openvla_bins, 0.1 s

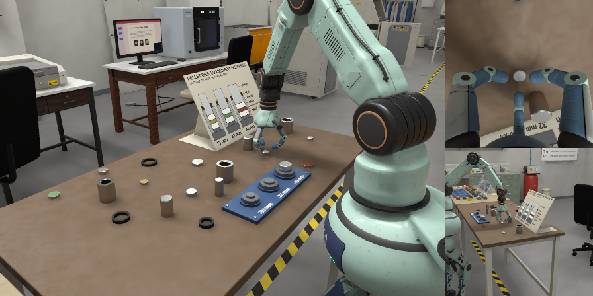R 158 0 1240, 0 92 39, -98 -8 17, 40, tips 0 -27 133, 24 14 132, -24 14 133. Base. Camera 511, 0 -92 -39

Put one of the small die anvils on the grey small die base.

128 130 128 128 128 128 71 128 128 128 128 128 128 128 128 128 128 128 128
